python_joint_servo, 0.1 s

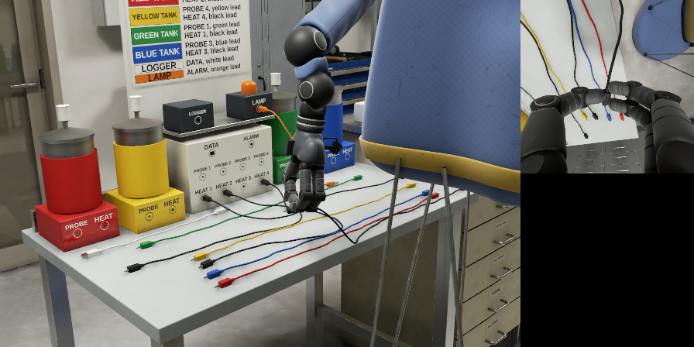R joints 88 38 -120 135 -59 -29 28, 482 -119 118, 10 14 -98, -87 50 -2, 5, tips 0 -15 158, 15 11 160, -15 13 161. Torso joints 857. Base. Camera -270 896 575, 62 -73 -28, -77 -64 -3
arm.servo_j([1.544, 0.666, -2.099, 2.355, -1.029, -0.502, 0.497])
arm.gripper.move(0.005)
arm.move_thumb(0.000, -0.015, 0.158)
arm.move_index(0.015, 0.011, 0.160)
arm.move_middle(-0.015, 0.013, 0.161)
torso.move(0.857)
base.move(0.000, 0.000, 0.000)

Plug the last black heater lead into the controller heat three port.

arm.servo_j([1.555, 0.721, -2.107, 2.364, -1.041, -0.511, 0.596])
arm.gripper.move(0.000)
arm.move_thumb(0.000, -0.009, 0.155)
arm.move_index(0.015, 0.007, 0.157)
arm.move_middle(-0.015, 0.006, 0.158)
